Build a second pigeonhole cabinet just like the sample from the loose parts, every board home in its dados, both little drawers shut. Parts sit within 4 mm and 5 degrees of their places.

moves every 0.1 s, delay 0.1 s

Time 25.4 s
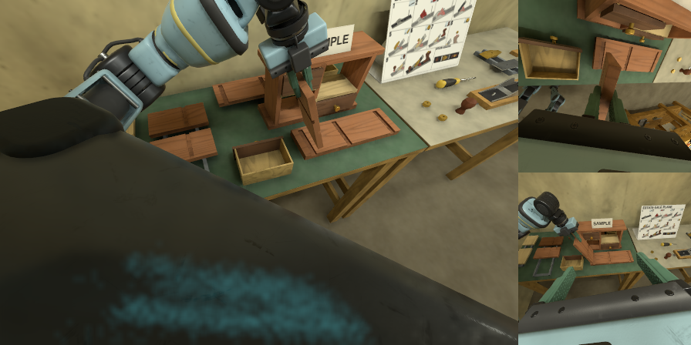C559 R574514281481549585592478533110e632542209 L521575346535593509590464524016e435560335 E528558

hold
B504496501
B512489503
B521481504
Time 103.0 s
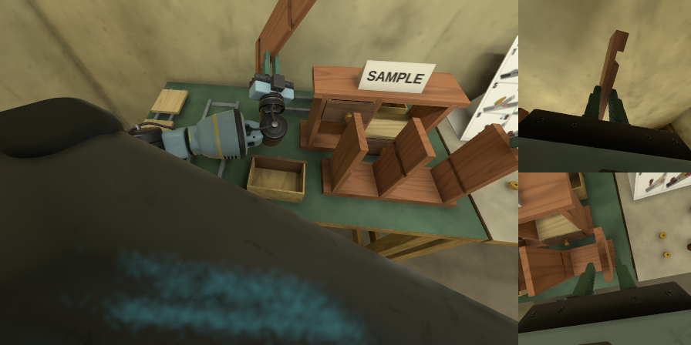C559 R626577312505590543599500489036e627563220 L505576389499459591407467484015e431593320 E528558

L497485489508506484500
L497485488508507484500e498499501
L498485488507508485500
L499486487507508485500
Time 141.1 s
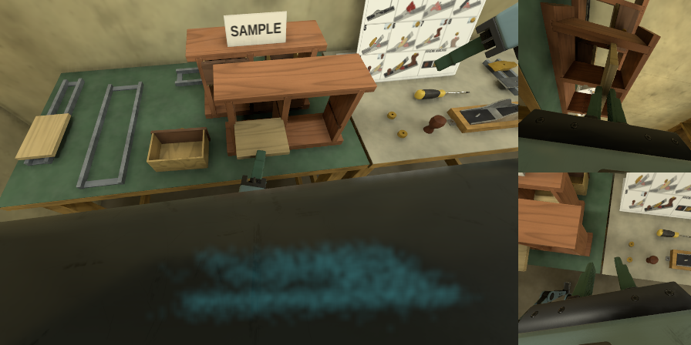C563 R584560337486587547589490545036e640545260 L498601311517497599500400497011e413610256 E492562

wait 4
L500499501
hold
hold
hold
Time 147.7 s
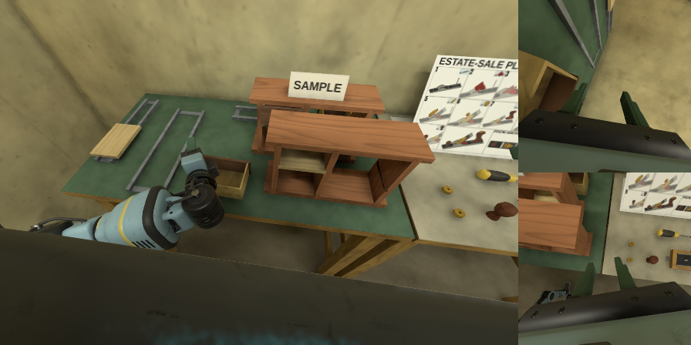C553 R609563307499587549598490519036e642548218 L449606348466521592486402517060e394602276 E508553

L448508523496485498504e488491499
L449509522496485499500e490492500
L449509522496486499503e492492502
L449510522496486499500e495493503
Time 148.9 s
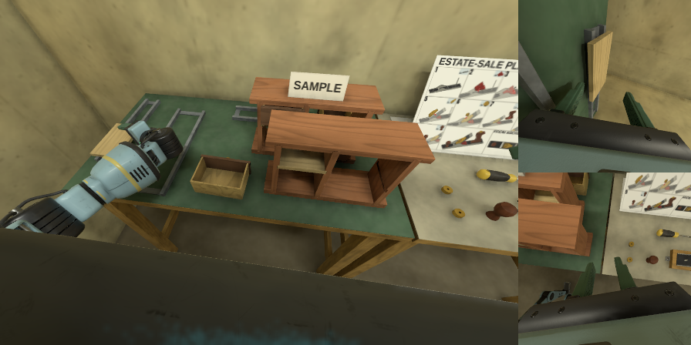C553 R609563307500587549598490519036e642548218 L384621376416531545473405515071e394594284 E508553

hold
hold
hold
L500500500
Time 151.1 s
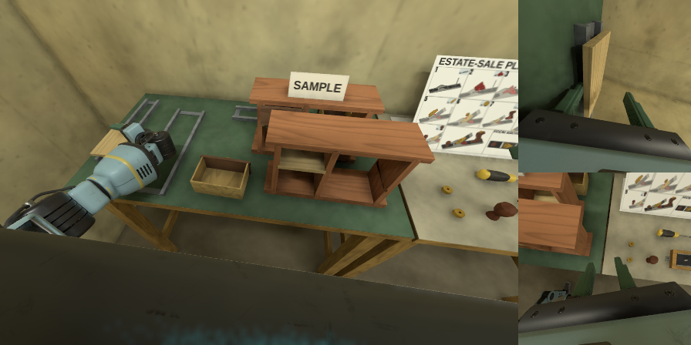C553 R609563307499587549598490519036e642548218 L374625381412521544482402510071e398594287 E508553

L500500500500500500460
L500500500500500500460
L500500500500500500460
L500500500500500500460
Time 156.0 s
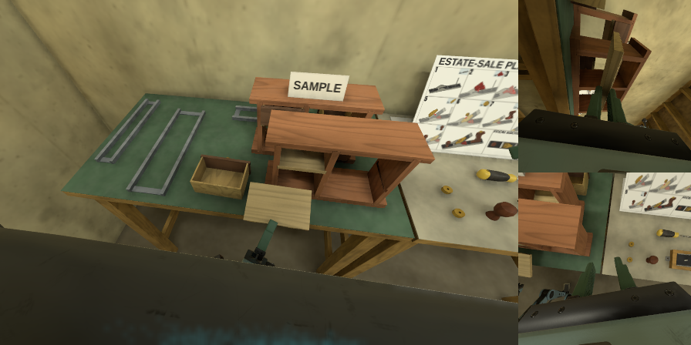C553 R609563307499587549598490519036e642548218 L506621299545476586497403475011e407618261 E508553

hold
hold
B499497500
B498492500
B496487500
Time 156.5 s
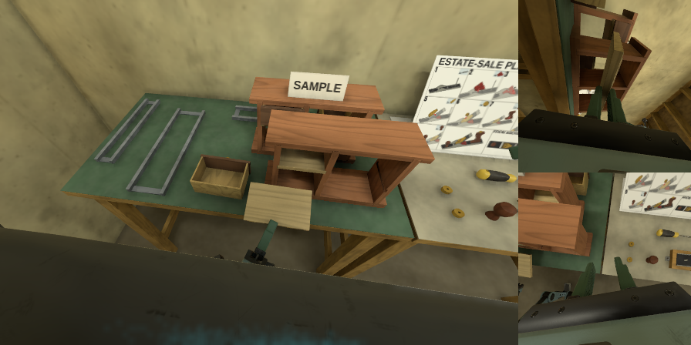C553 R609563307500587549598490519036e642548218 L507621299545476586496403475011e407618260 E508553

B495481500
B493476500
B492472500
B491470500
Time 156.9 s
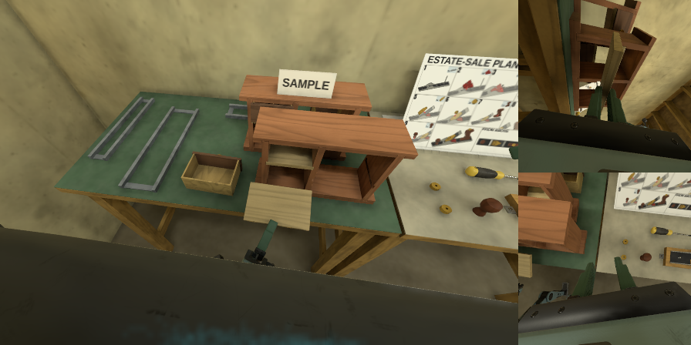C553 R609563307500587549598490519036e641548219 L506621299545476586497403475011e406617261 E508553

B490467500
L500500500 B489465500
B489464500
B489463500
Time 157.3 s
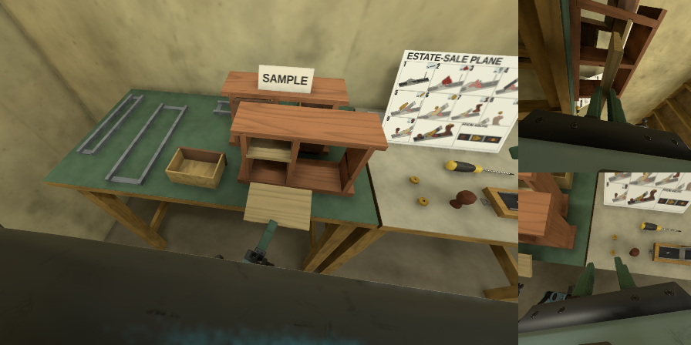C553 R609563307500587549598490519036e640548219 L506621299545476586497403475011e405618261 E508553

B490464500
B490466500
B491469500
B492473500
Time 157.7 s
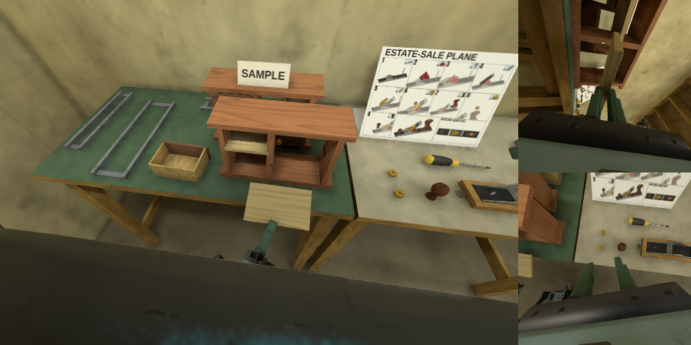C553 R609564307499587549598490519036e640548219 L506621299545476586497403475011e405618261 E508553

B493477500
B494481500
B496486500
B498492500
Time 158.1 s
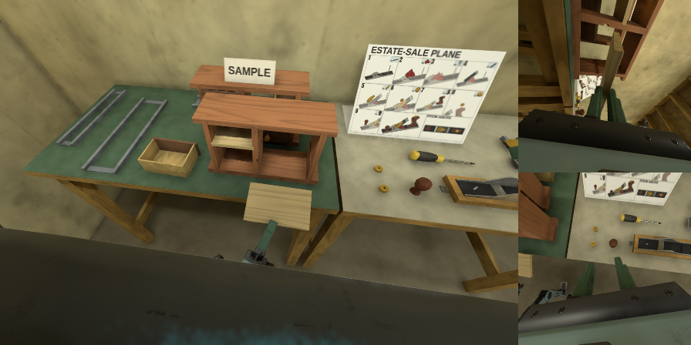C553 R609564307499587549598490519036e641548219 L506621299545476586497403475011e406618261 E508553

hold
hold
hold
hold
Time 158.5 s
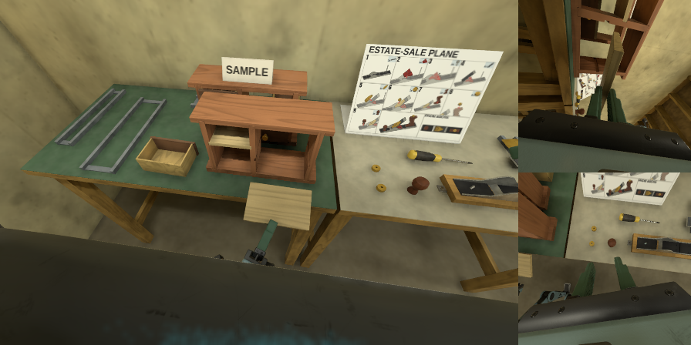C553 R609563307500587549598490519036e643548218 L506621299545476586497403475011e407618260 E508553

hold
L501500509
L501501518
L502501528501501500500
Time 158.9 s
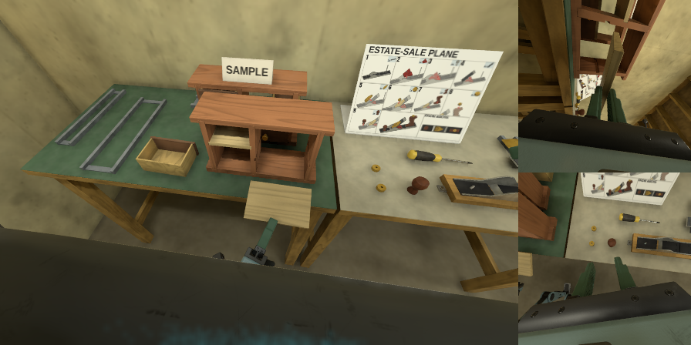C553 R609563307499587549598490519036e642548218 L506621301545476586496403475011e407617261 E508553

L504501532
L503500528
L502501519
L500500510
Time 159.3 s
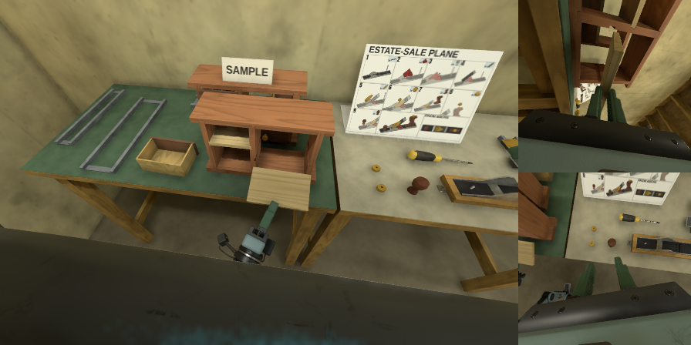C553 R609563307500587549598490519036e642548218 L508622313546476585496403475011e408615266 E508553

hold
hold
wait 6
L500500499
hold
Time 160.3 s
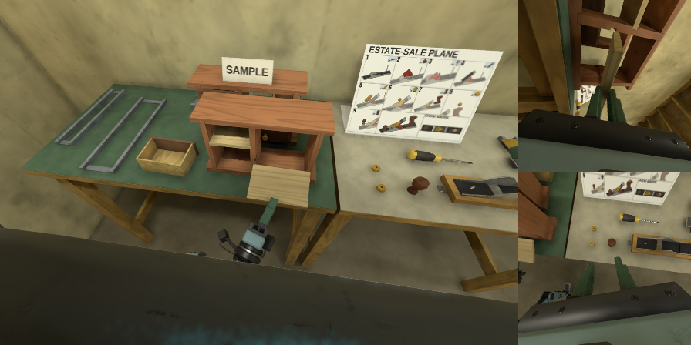C553 R609563307499587549598490519036e642548218 L508622315546476586497403475011e408615267 E508553

hold
L500500500
hold
L500500501
L501498507500501500500e500496508
L502496513
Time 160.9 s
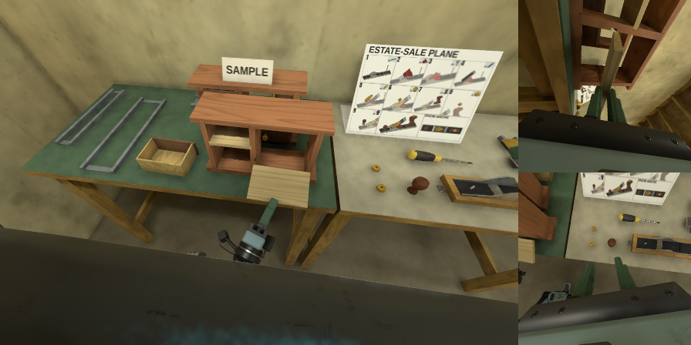C553 R609563307499587549598490519036e642548218 L508622315546476585496403475011e408615267 E508553

L502496512500501500500
L502498508
L501500504500500499500
L500501501
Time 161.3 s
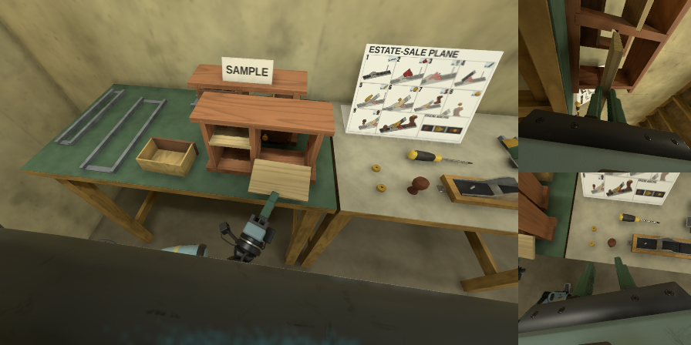C553 R609563307499587549598490519036e642548218 L508621319547476585496403475011e409613270 E508553

L498502500500500499500
L497501501500500498500
L499500501500499498500
L501500501500498499500
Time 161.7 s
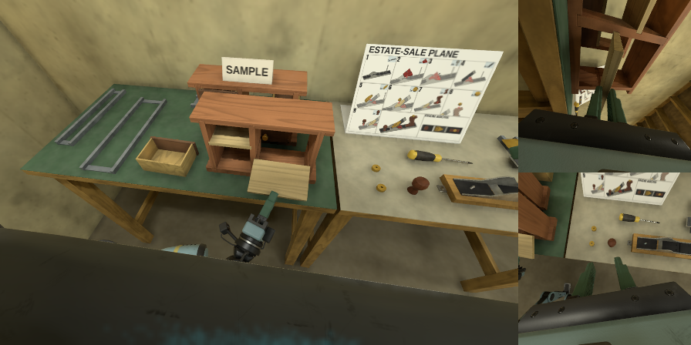C553 R609563307499587549598490519036e642548218 L508621320546475585494403475011e409613270 E508553

L502500501499498499500
L501500501499498499500
L501501501499499501500
L500501501499499502500
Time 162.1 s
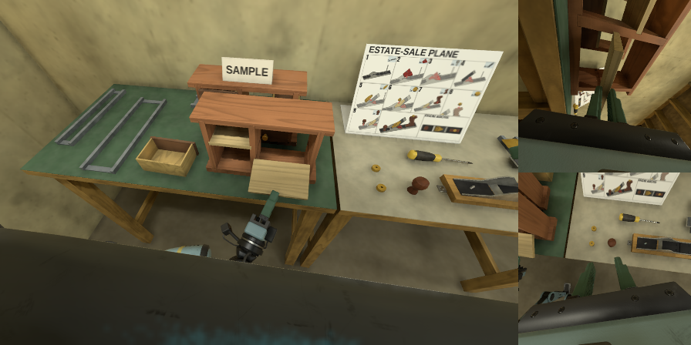C553 R609563307499587549598490519036e642548218 L508621320544475586494403475011e410614270 E508553

L500499500496500502500
L500495500493500502500
L501493500490500502500
L501491501489500502500
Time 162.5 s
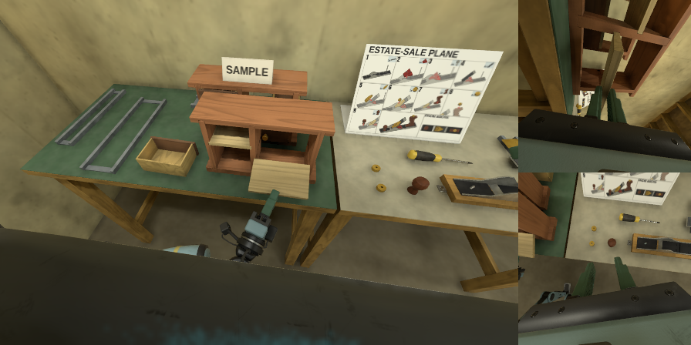C553 R609563307499587549598490519036e642548218 L509620320544483588498402482011e409614269 E508553

L501491502490500501500
L501492503492500501500
L501494503494500501500
L501496503
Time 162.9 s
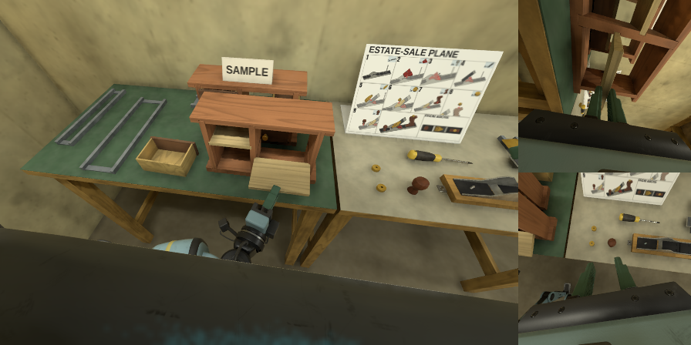C553 R609563307499587549598490519036e642548218 L509617321544497590500400497011e408613270 E508553

L501498502499501500500
hold
hold
hold
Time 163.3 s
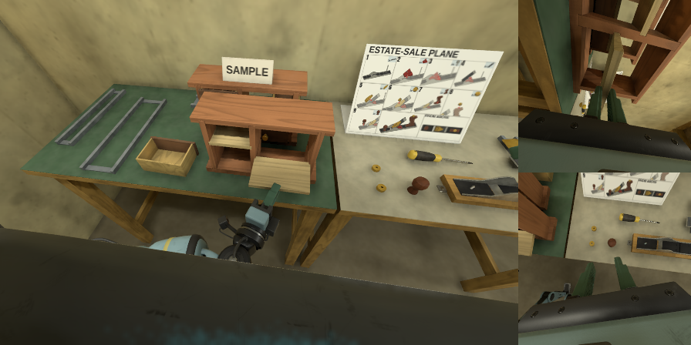C553 R609563307500587549598490519036e642548218 L509616322545499590500400499011e408613271 E508553

hold
L501498505499500500500
L502498512e502495509
L504498520499500500500
L505499525
L505500528
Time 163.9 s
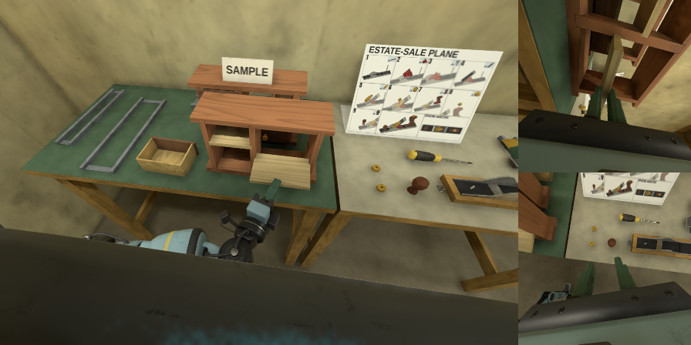C553 R609563307500587549598490519036e642548218 L510616326544501590500400501011e409611274 E508553

L505500528
L504500527
L504500524e506493512
L503500518
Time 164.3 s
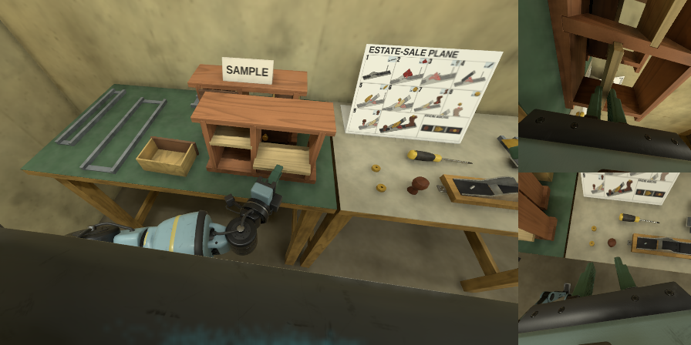C553 R609563307500587549598490519036e642548218 L512616338544501590500400501011e412609278 E508553

L503500512
L502500507
L501500504
hold
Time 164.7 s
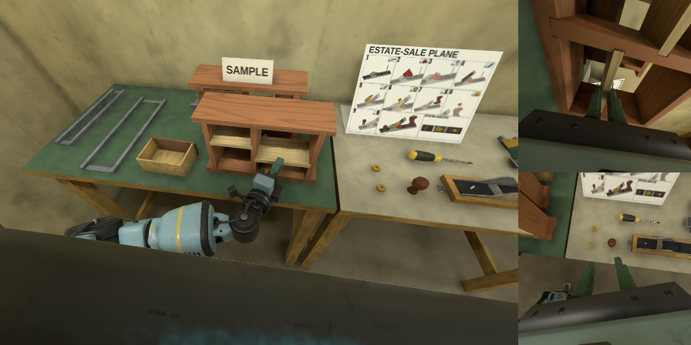C553 R609563307500587549598490519036e642548218 L513616344544501590500400501011e414608281 E508553

hold
hold
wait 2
L500500500500500500519
hold
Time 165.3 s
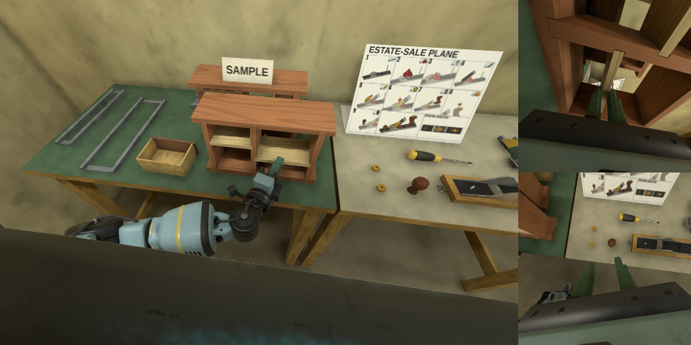C553 R609563307499587549598490519036e642548218 L513616345544501590500400501012e414608281 E508553

hold
hold
L497501495
L492500485
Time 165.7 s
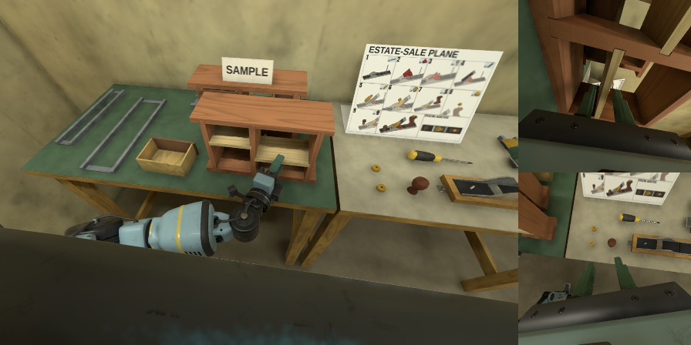C553 R609563307499587549598490519036e642548218 L513616344544501590500400501030e413608281 E508553

L489500478
L489500477
L492500483
L496500492
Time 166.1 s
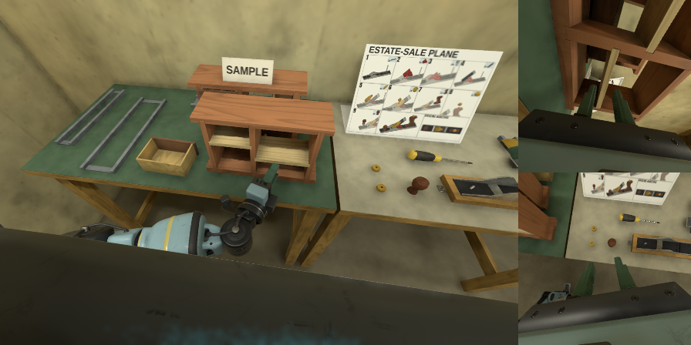C553 R609563307499587549598490519036e642548218 L508616336544501590500400501030e409609277 E508553

hold
hold
hold
L488501502496500503504e487491505
L474502505491500506503
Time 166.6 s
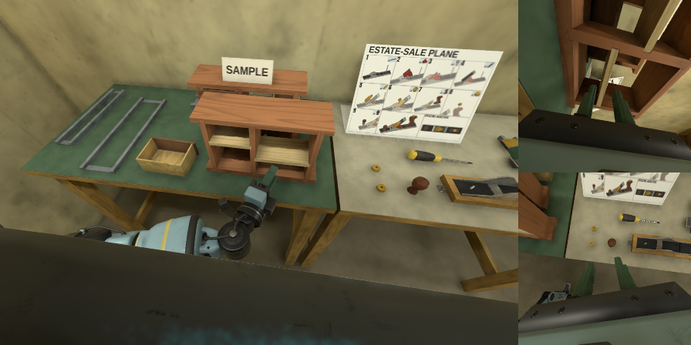C553 R609563307499587549598490519036e642548218 L508616334544501590500400501030e408609276 E508553

L460504508487500510500
L451506508483501513500
L447505508480501515500e455456509
L446505507479500517504e459451510
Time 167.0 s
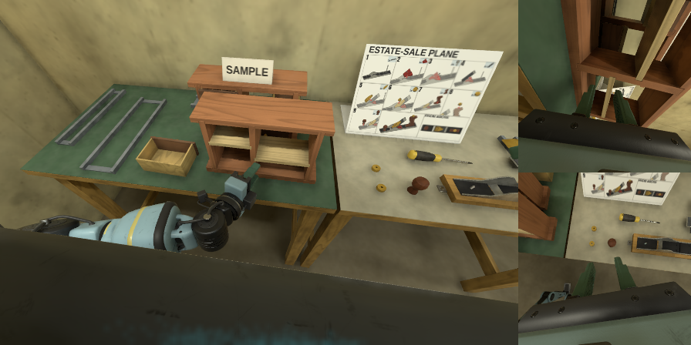C553 R609563307499587549598490519036e642548218 L492618337543524587514403519033e393599278 E508553

L446504507479499517500e465451507
L445502507478499517500
L446498508477497517500
L446495511477495518503
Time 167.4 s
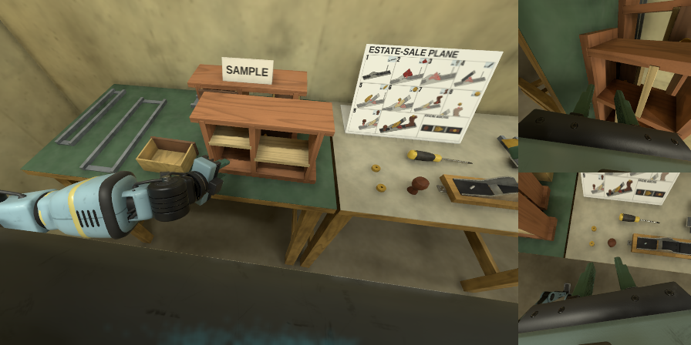C553 R609564307499587549598490519036e642548218 L468619340532558575536420548037e377579281 E508553

L449492518478493517500
L453491524480491517500
L456492531481489517500
L460494535482487517500
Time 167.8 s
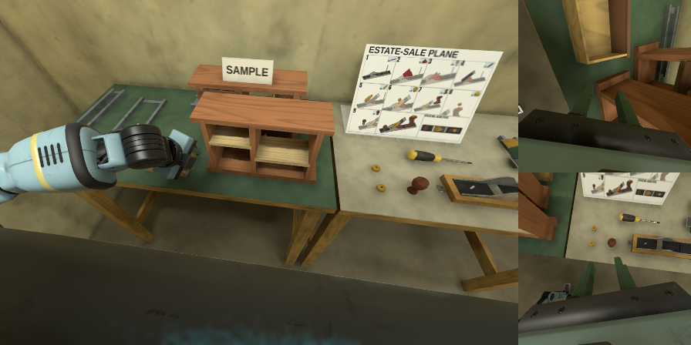C553 R609564307500587549598490519036e642548218 L446616347507584554546450573040e373565284 E508553

L462496538484486516500
L463498538485485515500
L466499536487485514500
L468500534489485513500
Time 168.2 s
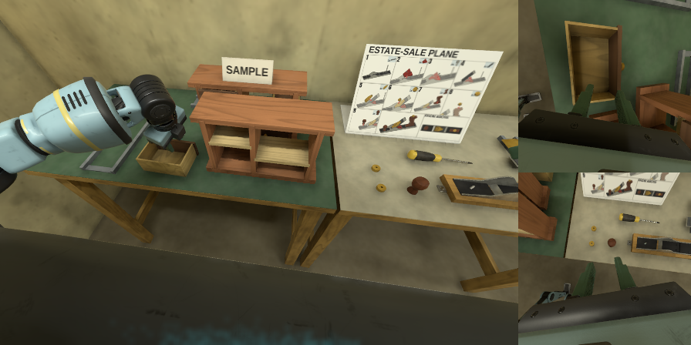C553 R609564307500587549598490519036e642548218 L429614363478593529538480590040e384561295 E508553

L473502529491486511500
L479502522494489508500
L487501513497493505500
hold
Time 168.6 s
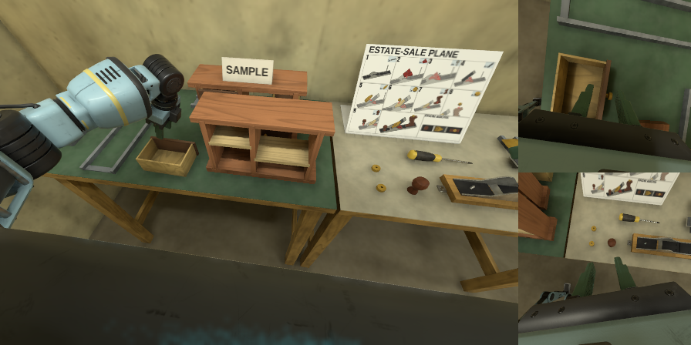C553 R609564307500587549598490519036e642548218 L417614375461591510521499598040e398559304 E508553

hold
hold
hold
hold
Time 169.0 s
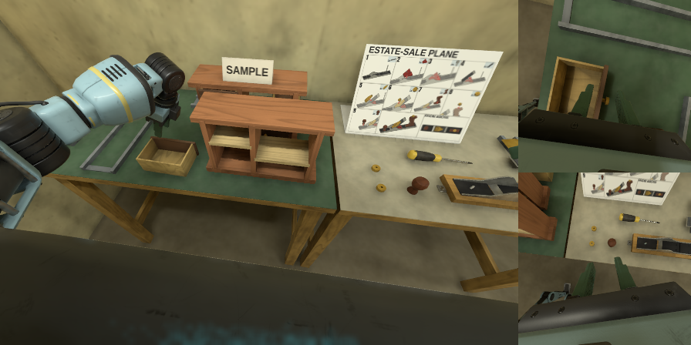C553 R609563307499587549598490519036e642548218 L415615376459591508519500598040e400559305 E508553

hold
L497510499499499500500
L494520498498499500500e502505500
L493526498498499501500e502507500
L494525500
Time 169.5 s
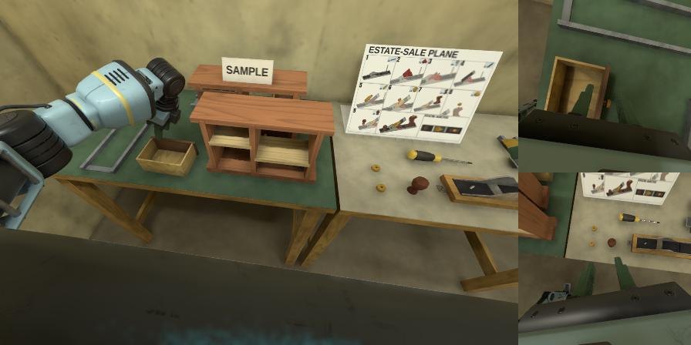C553 R609564307499587549598490519036e642548218 L414619376458591506518501598040e400561305 E508553

L496524500
L496518501
L497511500
hold
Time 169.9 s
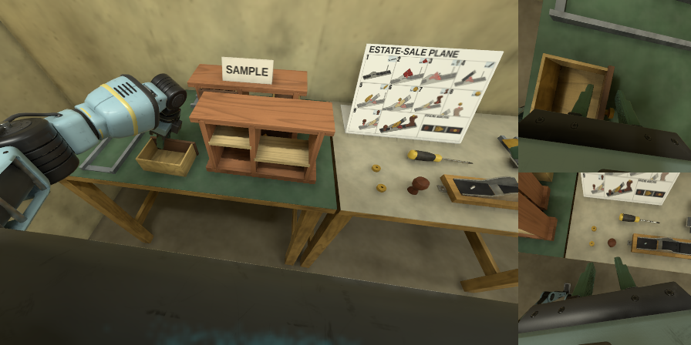C553 R609563307499587549598490519036e642548218 L412628375458590505517502599040e402564305 E508553

L500500500
L500500500500500500460
hold
hold
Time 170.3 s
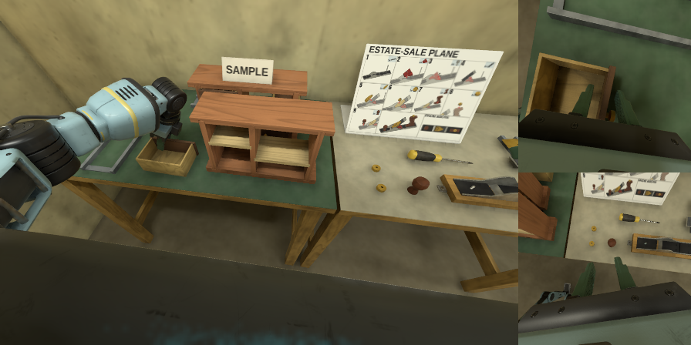C553 R609563307499587549598490519036e642548218 L412629375458590505517502599032e402565305 E508553

hold
hold
hold
L500498500
L500487500
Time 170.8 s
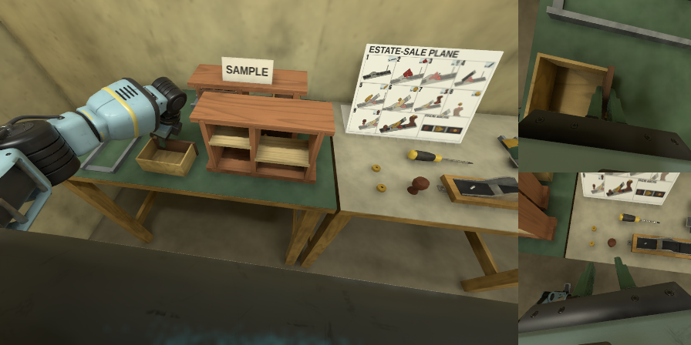C553 R609563307499587549598490519036e642548218 L412629375458590506517502598009e402565305 E508553

L500474500
L501469500
L501474499
L500484500
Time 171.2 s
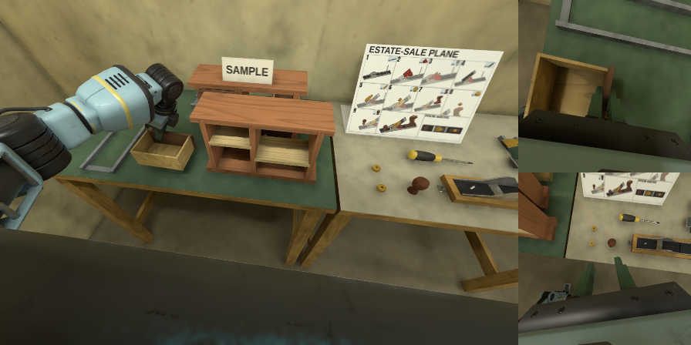C553 R609563307499587549598490519036e642548218 L412619375458590506517502598009e400561305 E508553

hold
hold
hold
hold
L502501487501497497500
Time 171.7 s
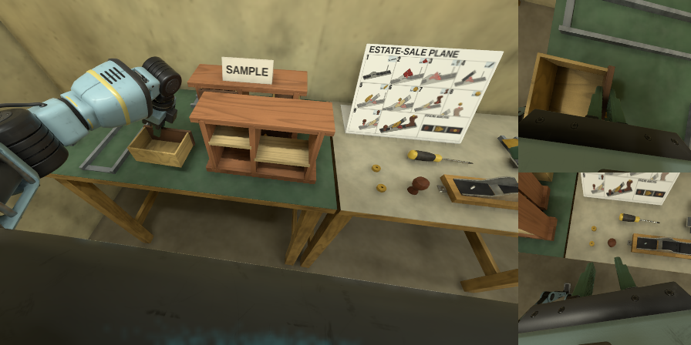C553 R609563307499587549598490519036e642548218 L412617375457590506517502599009e399560305 E508553

L504503472502492495500
L506505459503488493500
L509506451504485492500e466505477
L511506449503484492500e469504476
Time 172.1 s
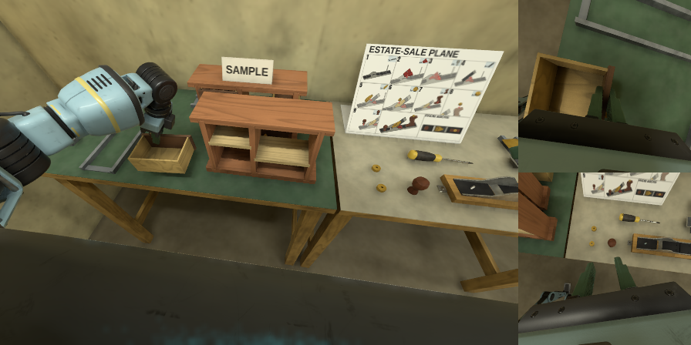C553 R609563307499587549598490519036e642548218 L414618365463593505507497600009e391562300 E508553

L514505450502483492500e475505478
L518504452502482492500e480505481
L520504455502483492500
L524503459501483492500
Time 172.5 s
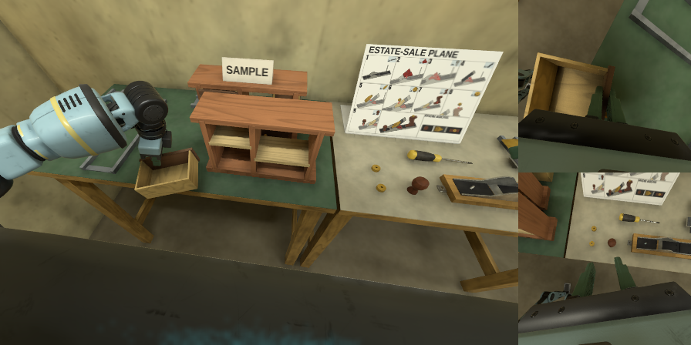C553 R609564307499587549598490519036e642548218 L420621344472596503482492598009e379564290 E508553

L526502462500482492500
L529502465500482492500
L531502469500482493500
L533501471499482493500
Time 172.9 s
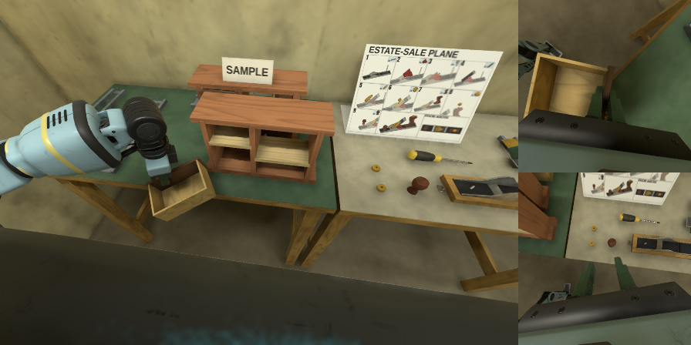C553 R609564307499587549598490519036e642548218 L431622328483599499456493590009e376567286 E508553

L534501474499482493500
L533501477499482493500
L534502479498482494500e511509507
L534501481498482494500
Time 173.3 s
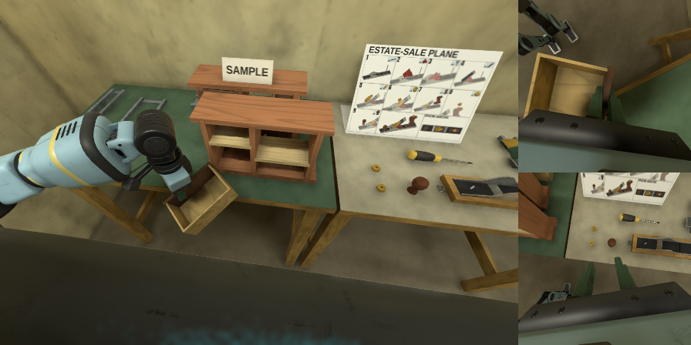C553 R609564307499587549598490519036e642548218 L445622317493600496433499574009e379571287 E508553

L533501483498482495500
L532501484498482495500
L531502485498482495500
L530501487498482495500
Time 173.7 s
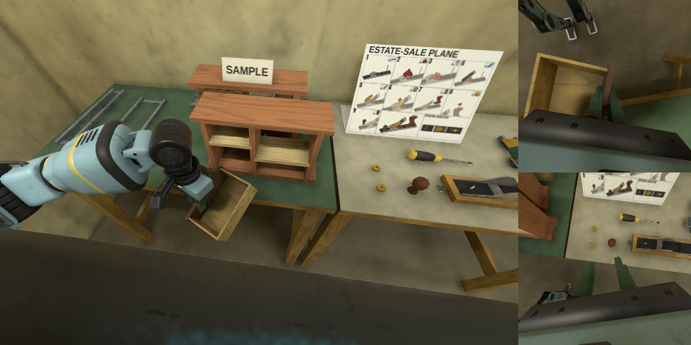C553 R609563307499587549598490519036e642548218 L459623309502600492415506553009e385576290 E508553

L529501488498482495500
L529501489498482495500
L528501489498482495500
L526501490498482496500
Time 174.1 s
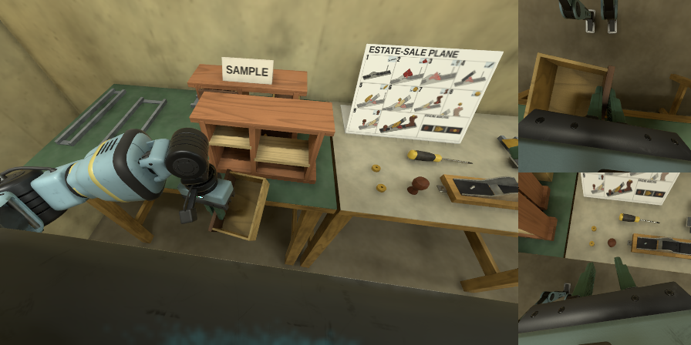C553 R609563307500587549598490519036e642548218 L472624304511599491405513528009e392582292 E508553

L524501491497482496500
L524501491497482496500
L523500493497482496500
L523499493497482496500
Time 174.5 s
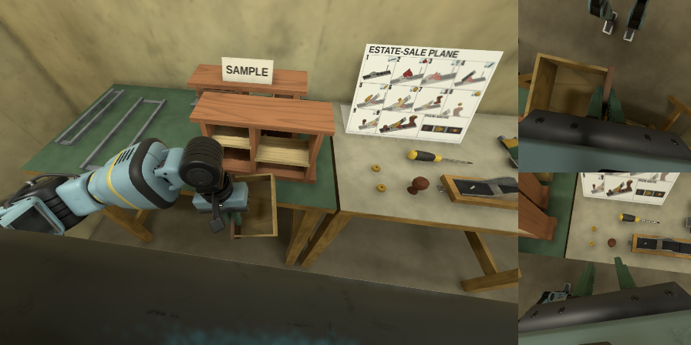C553 R609563307500587549598490519036e642548218 L483624300518598491402519500009e399588293 E508553

L521499494497482496500
L520500495497482496500
L519500496497482496500e512508499
L519499498497482497500
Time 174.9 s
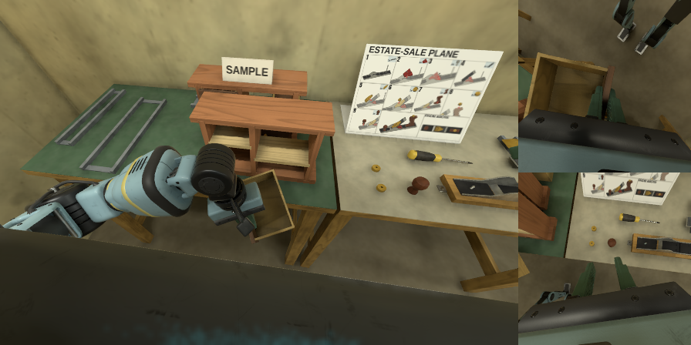C553 R609563307499587549598490519036e642548218 L492624297526596493407523472009e405593292 E508553

L519498499497482497500
L518498500497482496500
L516499501496482496500
L516500502496482497500
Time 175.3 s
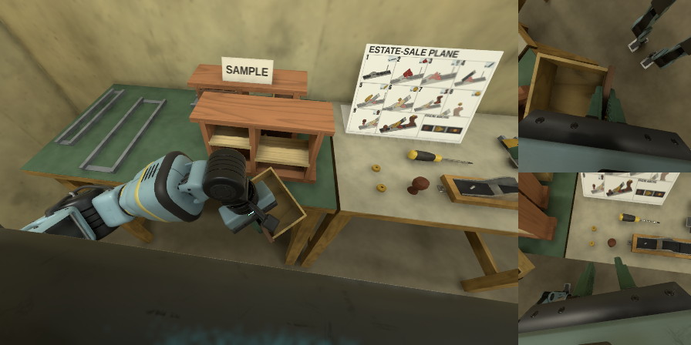C553 R609563307499587549598490519036e642548218 L500624296532595496419525447009e411597291 E508553

L516500504496482497500
L516499506496482497500
L515500507496482497500
L514501509496483497500
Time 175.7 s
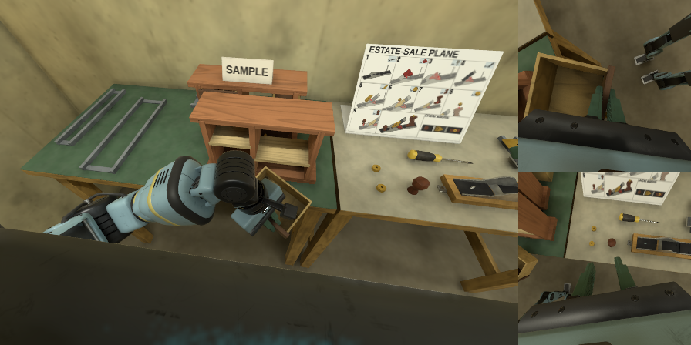C553 R609563307500587549598490519036e642548218 L507624298537593499438523425009e417601290 E508553

L513502510496483496500
L512502511496482497500e509505496
L512503512496482497500e510504497
L511503514495483497500
